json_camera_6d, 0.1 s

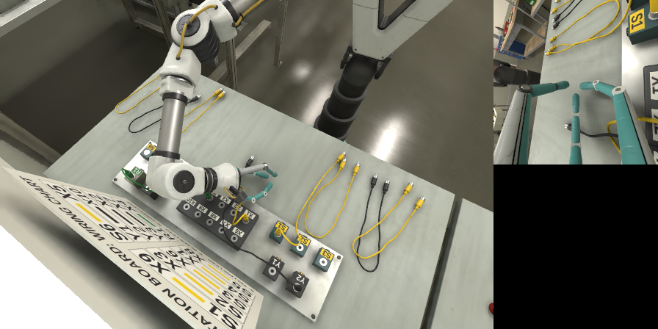R 66 42 707, 74 2 67, -56 56 61, 22, tips 0 -22 199, 13 8 200, -13 8 199. Base. Camera 688, -2 -46 -89
{"arm": {"position": [0.066, 0.042, 0.707], "rotation": [0.361, 0.828, -0.429, -0.565, 0.560, 0.606], "gripper": 0.022, "thumb": [0.000, -0.022, 0.199], "index": [0.013, 0.008, 0.200], "middle": [-0.013, 0.008, 0.199]}, "base": [0.000, 0.000, 0.000]}

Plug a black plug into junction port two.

{"arm": {"position": [0.058, 0.037, 0.707], "rotation": [0.435, 0.799, -0.416, -0.543, 0.601, 0.586], "gripper": 0.022, "thumb": [0.000, -0.021, 0.199], "index": [0.013, 0.008, 0.200], "middle": [-0.014, 0.008, 0.199]}, "base": [0.000, 0.000, 0.000]}
